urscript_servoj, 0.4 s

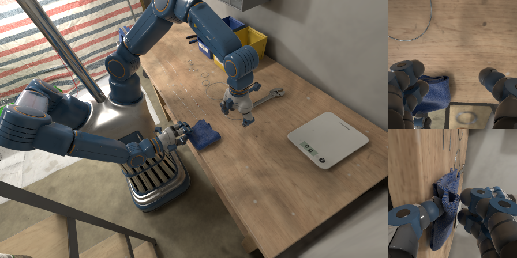R joints -14 69 14 103 97 43 -170, 385 271 38, -7 97 -21, -2 21 98, 16, tips 0 -20 116, 15 18 117, -15 17 118. L joints 48 32 33 80 141 -69 0, 474 450 113, 0 0 -100, 99 11 0, 63, tips 0 43 116, 15 -42 117, -15 -42 117. Torso joints 160. Camera 825 170 642, -58 18 -80, 47 87 -14
servoj([-0.2389, 1.1979, 0.2439, 1.7917, 1.6968, 0.7536, -2.9600]) # right
rq_move(220) # right
set_thumb([0.000, -0.020, 0.116]) # right
set_index([0.015, 0.018, 0.117]) # right
set_middle([-0.015, 0.017, 0.118]) # right
servoj([0.8314, 0.5664, 0.5771, 1.4025, 2.4649, -1.2077, -0.0041]) # left
rq_move(115) # left
set_thumb([0.000, 0.043, 0.116]) # left
set_index([0.015, -0.042, 0.117]) # left
set_middle([-0.015, -0.042, 0.117]) # left
set_torso([0.160])

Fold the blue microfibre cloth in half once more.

servoj([-0.2401, 1.2021, 0.2435, 1.7859, 1.6959, 0.7532, -2.9579]) # right
rq_move(255) # right
set_thumb([0.000, -0.012, 0.116]) # right
set_index([0.015, 0.009, 0.120]) # right
set_middle([-0.015, 0.008, 0.119]) # right
set_thumb([0.000, 0.044, 0.116]) # left
